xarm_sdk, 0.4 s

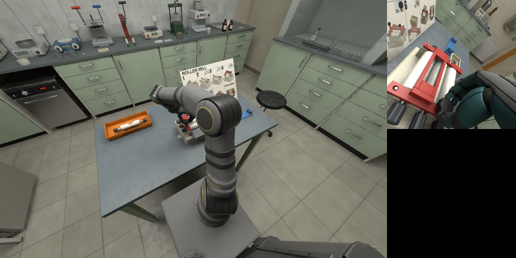R 449 -80 140, 1 1 -100, -29 -96 -2, 20, tips 13 24 104, 18 57 105, 4 56 104. Base. Head -29 50. Camera 7 121 642, 56 -32 -76, -49 -87 0
arm.set_servo_cartesian([449.1, -79.5, 139.8, -179.1, -0.4, -16.7])
arm.set_gripper_position(215)
arm.move_thumb(13.0, 23.7, 103.8)
arm.move_index(17.5, 57.2, 104.5)
arm.move_middle(3.7, 56.3, 104.2)
base.move(0.0, 0.0, 0.0)
head.move(-29.3, 49.8)

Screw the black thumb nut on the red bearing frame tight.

arm.set_servo_cartesian([450.4, -80.0, 139.1, -179.9, 0.1, -51.3])
arm.set_gripper_position(218)
arm.move_thumb(12.9, 22.6, 103.8)
arm.move_index(17.6, 58.2, 104.6)
arm.move_middle(3.7, 57.3, 104.2)
base.move(0.1, 0.0, 0.0)
head.move(-29.2, 49.7)
